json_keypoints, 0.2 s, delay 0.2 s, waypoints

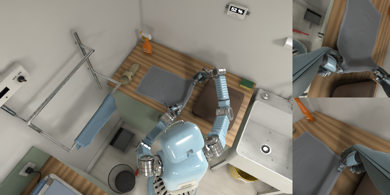R 616 -327 956, -30 72 -63, 79 -18 -59, 8, tips 16 76 126, 25 100 128, 6 101 127, -9 63 66, -21 61 56. L 447 -156 958, 29 -96 -3, -38 -15 91, 5, tips 17 -78 126, 26 -101 128, 7 -98 127, -9 -63 65, -21 -60 57. Camera -141 201 2327, 47 -9 -88, -25 -97 -4
{"right": {"points": [652.0, -412.8, 1031.1, 604.6, -324.1, 964.1, 626.5, -329.1, 947.7], "thumb": [16.2, 76.3, 126.4], "index": [25.3, 100.0, 127.6], "middle": [6.0, 101.2, 127.3], "ring": [-9.4, 62.8, 66.3], "little": [-21.2, 61.2, 55.6]}, "left": {"points": [411.9, -41.0, 962.0, 442.4, -157.5, 969.4, 451.9, -153.7, 946.4], "thumb": [16.6, -78.0, 126.2], "index": [26.2, -101.0, 127.6], "middle": [6.6, -98.4, 127.0], "ring": [-9.5, -63.3, 65.2], "little": [-20.8, -59.5, 57.0]}}

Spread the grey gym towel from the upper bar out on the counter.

{"right": {"points": [651.5, -414.1, 1030.9, 596.7, -323.4, 970.0, 633.9, -331.7, 942.3], "thumb": [16.5, 66.9, 126.0], "index": [25.4, 110.4, 127.2], "middle": [6.7, 110.4, 127.2], "ring": [-9.3, 62.7, 71.6], "little": [-20.1, 61.0, 60.9]}, "left": {"points": [411.3, -39.8, 959.5, 437.8, -158.0, 977.4, 455.7, -150.7, 932.5], "thumb": [16.5, -69.2, 127.2], "index": [25.9, -110.4, 127.5], "middle": [6.1, -119.9, 126.0], "ring": [-9.4, -63.2, 71.7], "little": [-20.0, -60.4, 62.4]}}
